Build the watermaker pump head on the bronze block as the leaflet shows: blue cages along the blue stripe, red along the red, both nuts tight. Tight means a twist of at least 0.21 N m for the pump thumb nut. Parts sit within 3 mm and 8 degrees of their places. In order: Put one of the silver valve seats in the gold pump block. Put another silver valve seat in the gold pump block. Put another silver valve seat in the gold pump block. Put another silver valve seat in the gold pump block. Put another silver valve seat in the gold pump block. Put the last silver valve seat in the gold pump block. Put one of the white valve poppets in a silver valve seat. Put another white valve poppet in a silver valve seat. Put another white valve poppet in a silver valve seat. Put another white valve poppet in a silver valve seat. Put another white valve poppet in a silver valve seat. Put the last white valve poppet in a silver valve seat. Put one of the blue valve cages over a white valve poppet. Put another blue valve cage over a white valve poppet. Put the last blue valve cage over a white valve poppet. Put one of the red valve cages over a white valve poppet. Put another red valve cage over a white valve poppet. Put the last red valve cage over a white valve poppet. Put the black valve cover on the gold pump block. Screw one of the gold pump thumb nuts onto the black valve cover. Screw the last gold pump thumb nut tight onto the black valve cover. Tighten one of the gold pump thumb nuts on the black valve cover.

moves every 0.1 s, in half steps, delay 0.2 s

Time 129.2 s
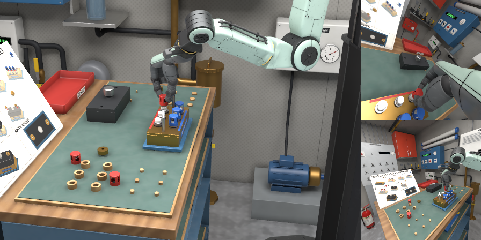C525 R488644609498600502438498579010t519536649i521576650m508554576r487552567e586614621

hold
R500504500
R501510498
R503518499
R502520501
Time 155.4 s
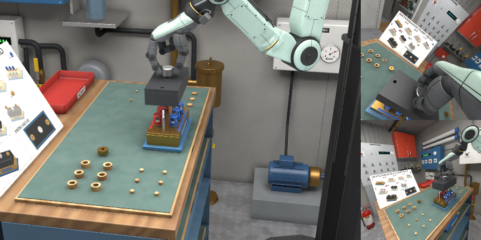C525 R491621597497600501403497523025t520532648i531575650m508576650r487552567e588615622

hold
R502494501
R502496501498500499500
R504500502
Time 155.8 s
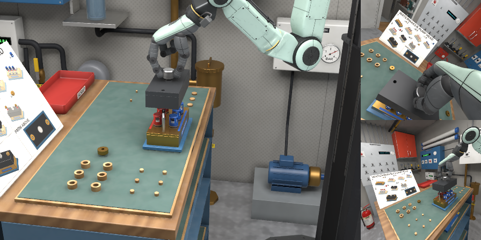C525 R491622597498600501403497523025t520532648i531575650m508576650r487552567e588615622

R502502501
R502504501
R502506501
R502506501
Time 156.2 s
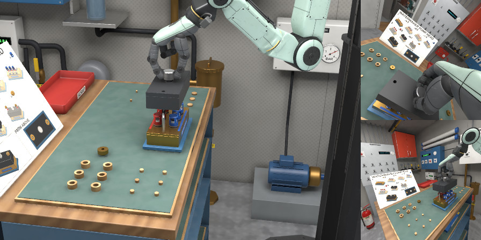C525 R491623597498600501403498523025t520532648i531575650m508576650r487552567e589615622

R500504500
R500504500
R500504500501500498500
R497502501499500497500
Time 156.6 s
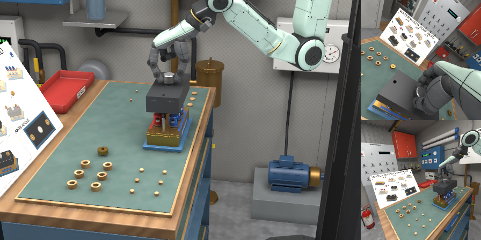C525 R491626597498600501403498523025t520532648i531575650m508576650r487552567e590615623

R495502502497500496500
R495502502
R497504501499500497500
R499504502
